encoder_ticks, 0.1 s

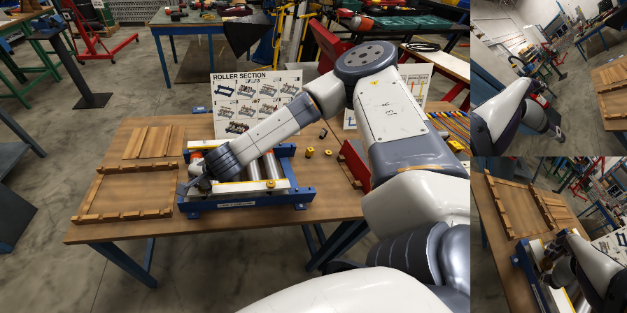R joints 100 39 -125 123 39 -56 91, 490 -112 132, -1 -1 -100, 97 25 -1, 39, tips 15 19 124, 24 73 125, 7 73 125, -10 40 66, -21 39 60. L joints 108 98 -68 129 80 -70 35, 441 395 485, 42 0 -91, -91 0 -42, 96, tips 15 12 123, 21 -106 124, 4 -106 125, -13 -107 122, -28 -104 102. Torso joints 794. Base. Camera 121 -37 656, 61 -31 -72, -45 -89 0
3190,2493,625,3443,2488,1416,3088,39,15,19,124,24,73,125,7,73,125,-10,40,66,-21,39,60,3272,3158,1277,3519,2959,1256,2441,96,15,12,123,21,-106,124,4,-106,125,-13,-107,122,-28,-104,102,794,0,0,2048

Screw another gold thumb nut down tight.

3244,2529,553,3400,2563,1682,2772,39,15,19,124,24,73,125,7,74,125,-10,40,65,-21,39,60,3270,3162,1274,3520,2958,1261,2440,96,15,12,123,21,-106,124,4,-106,125,-13,-107,122,-28,-104,102,796,0,0,2048
